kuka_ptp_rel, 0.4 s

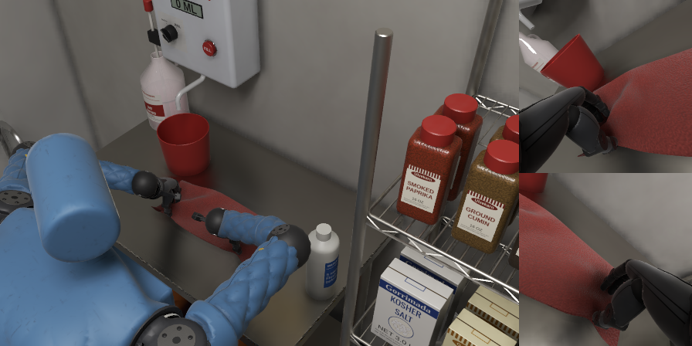R joints 88 0 -118 84 -134 64 -76, 516 49 918, 0 0 -100, 100 1 0, 41, tips 16 16 124, 26 73 125, 6 75 125, -15 73 121. L joints 65 58 -90 112 28 -76 97, 488 325 918, 0 1 -100, -87 -50 -1, 39, tips 17 -19 124, 26 -75 125, 6 -74 124, -15 -73 121. Torso joints 453. Camera -200 -662 2116, 55 49 -68, 64 -77 -4

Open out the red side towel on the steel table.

R: GRIP(23.3)
R: SET_thumb({thumb_x -0.9, thumb_y -0.4, thumb_z 0.2})
R: SET_index({index_x -0.4, index_y -1.6, index_z 0.0})
R: SET_middle({middle_x 0.0, middle_y -2.7, middle_z 0.2})
R: SET_ring({ring_x 0.4, ring_y -1.8, ring_z 0.0})
L: GRIP(0.0)
L: SET_thumb({thumb_x 1.6, thumb_y -17.8, thumb_z -5.3})
L: SET_index({index_x -1.1, index_y 13.7, index_z -3.5})
L: SET_middle({middle_x 0.0, middle_y 10.3, middle_z -1.9})
L: SET_ring({ring_x 0.5, ring_y 6.0, ring_z 0.0})
